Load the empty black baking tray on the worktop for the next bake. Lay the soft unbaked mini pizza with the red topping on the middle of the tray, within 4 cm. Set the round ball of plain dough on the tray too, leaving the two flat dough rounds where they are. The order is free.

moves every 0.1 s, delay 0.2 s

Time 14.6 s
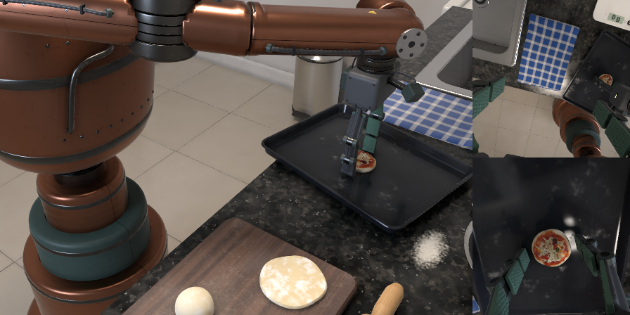C537 R559641446500600500440500420080e475566424 L599568492500600500440500420138e515523470

R500498500
R500496501
R499491501
R499487500
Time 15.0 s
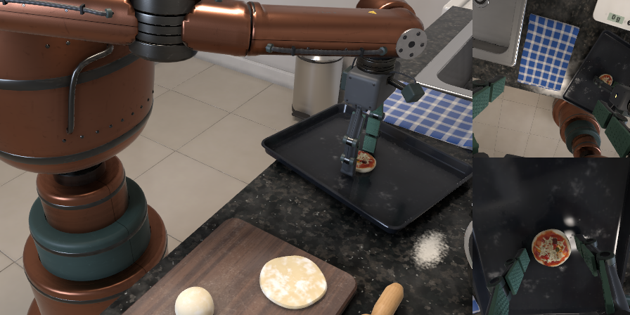C537 R559641446500600500440500420080e475566424 L599568492500600500440500420138e515523470

R499482499
R498479497
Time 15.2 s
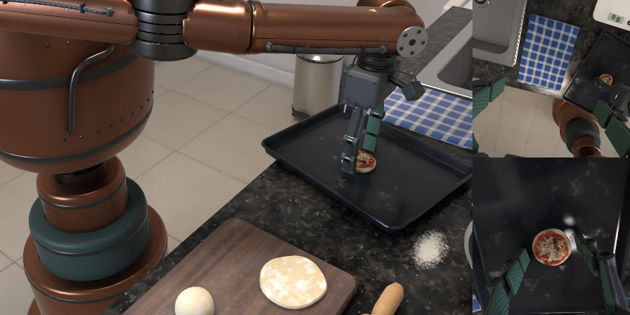C537 R559639446500600500440500420080e475565423 L599568492500600500440500420138e515523470

R496475495
R492473491
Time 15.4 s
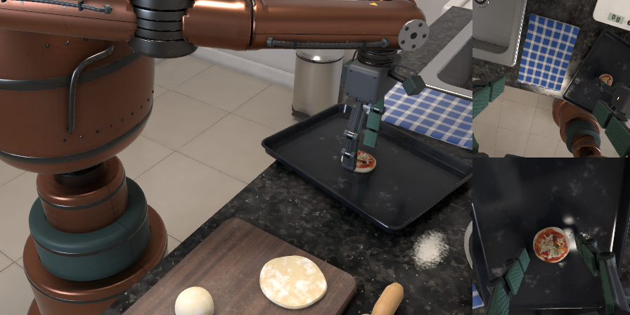C537 R559636446500600500440500420080e475563422 L599568492500600500440500420138e515523470

R485475484
R479480476
